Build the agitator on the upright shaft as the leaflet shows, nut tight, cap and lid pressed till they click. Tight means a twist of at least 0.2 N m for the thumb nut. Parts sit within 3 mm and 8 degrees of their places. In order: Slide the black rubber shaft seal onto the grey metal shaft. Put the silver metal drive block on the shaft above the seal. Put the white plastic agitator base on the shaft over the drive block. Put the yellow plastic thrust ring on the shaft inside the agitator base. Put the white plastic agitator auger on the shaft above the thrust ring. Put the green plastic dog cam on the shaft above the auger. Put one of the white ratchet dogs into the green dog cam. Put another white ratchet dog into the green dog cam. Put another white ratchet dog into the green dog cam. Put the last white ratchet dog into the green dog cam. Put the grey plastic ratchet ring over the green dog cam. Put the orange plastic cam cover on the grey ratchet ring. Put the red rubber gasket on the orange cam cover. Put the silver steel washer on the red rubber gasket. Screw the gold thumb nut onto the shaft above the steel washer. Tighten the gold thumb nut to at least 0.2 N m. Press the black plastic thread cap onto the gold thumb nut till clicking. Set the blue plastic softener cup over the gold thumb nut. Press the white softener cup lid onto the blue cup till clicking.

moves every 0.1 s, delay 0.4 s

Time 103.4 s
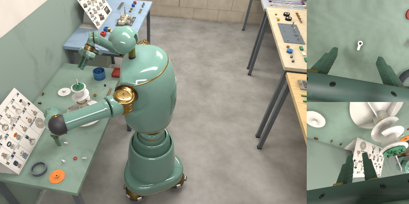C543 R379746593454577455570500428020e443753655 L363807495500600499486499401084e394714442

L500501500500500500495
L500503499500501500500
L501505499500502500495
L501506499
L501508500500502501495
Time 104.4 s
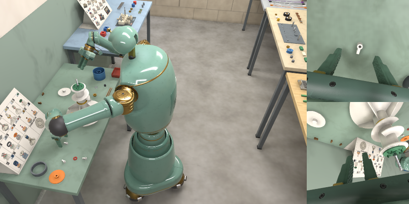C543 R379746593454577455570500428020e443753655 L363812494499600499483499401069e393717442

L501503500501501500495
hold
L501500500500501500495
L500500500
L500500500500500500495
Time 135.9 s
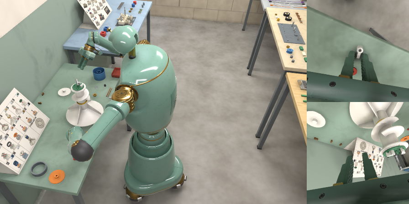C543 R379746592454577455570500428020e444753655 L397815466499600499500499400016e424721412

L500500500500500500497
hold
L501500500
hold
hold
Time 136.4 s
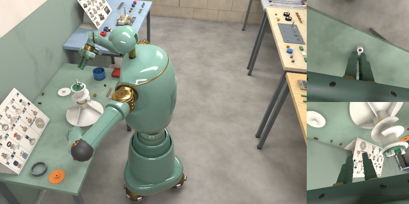C543 R379746593454577455570500428020e444753655 L397815467499600499500499400006e424721412

L500500500500500500504
hold
L500497500500501500500
L500493500500505500500
L501487500500509500500
L501481500500512500500
L500478500500515500500
L500476502500517500500
L499478505500518500500
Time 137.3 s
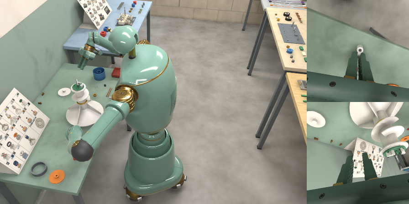C543 R379746592454577455570500428020e444753655 L397813467499600499495499400005e425721412

L498483509500518499500
L497487511500518499500
L498489512500518500500
L498488512500519500500
L498488512500519500500
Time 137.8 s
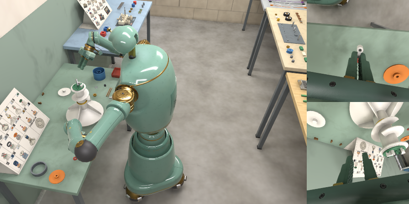C543 R379746592454577455570500428020e444753655 L396801468499600500464499407005e429718410

L498488512500518500500
L497489512500518500500
L497489512500518500500
L497488512500518500500
L497488512500518500500
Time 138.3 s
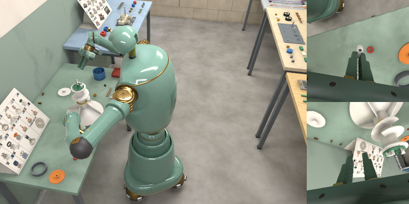C543 R379746592454577455570500428020e444753655 L395795474499600500434499425005e424717412

L498488512500518500500e489492508
L498488512500518500500
L498488512500519500500
L497488512500518500500
L497488512500518500500
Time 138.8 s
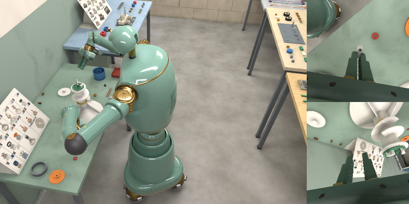C543 R379746593454577455570500428020e444753655 L393788481499600500410499456005e417714417

L498488511500518500500
L498488511501518500500
L498488512501519500500
L498488512500519500500
L498486513500518500500
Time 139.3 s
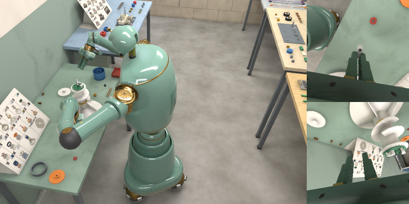C543 R379746593454577455570500428020e444753655 L391782487499600500401499486005e412711420

L497485515500518500500
L496484517500518500500
L497485518500518500500
L497485519500518500500
L496485518500518500500
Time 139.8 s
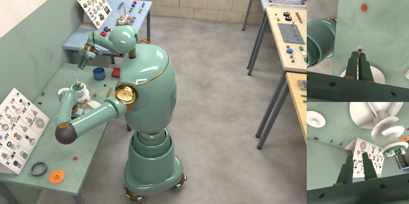C543 R379746593454577455570500428020e444753655 L390775494500600501403499522005e408708425

L496484518500518500500
L497484517500518500500e491489515
L497485517501519500500
L497485518501519500500
L497485517500518500500
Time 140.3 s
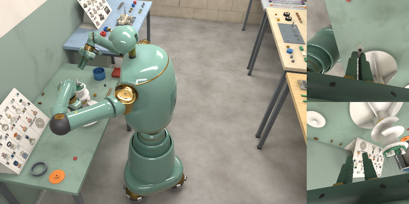C543 R379746593454577455570500428020e444753655 L387766504500600501416500555005e401704433

L497485517500518501500
L497485518500518500500
L496485517500518500500
L496485517501518500500
L497485517501518500500
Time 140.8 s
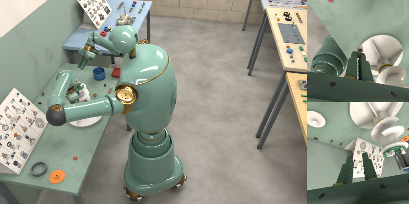C543 R379746593454577455570500428020e444753655 L385758514501600501441500581005e396699442

L498484517500519500500
L497483517500518500500
L497485518500518501500
L499488521500518501500
L501492525500518500500
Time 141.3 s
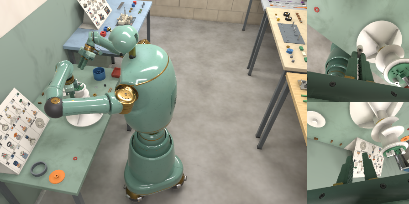C543 R379746592454577455570500428020e444753655 L383750524501600501473499596005e392697451

L503497530500519500500
L505500530501517500500
L506501526501514500500
L505501520501511501500
L504501516501508501500
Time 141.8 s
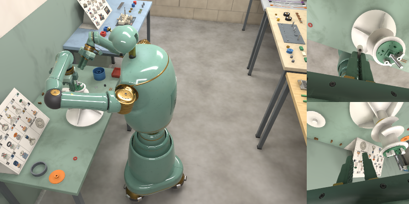C543 R379746593454577456570500428020e444753655 L382743538501600500512500599005e387695467

L503503511500506500500
L502507506
L501509502500501500500
L501508500
L501506500
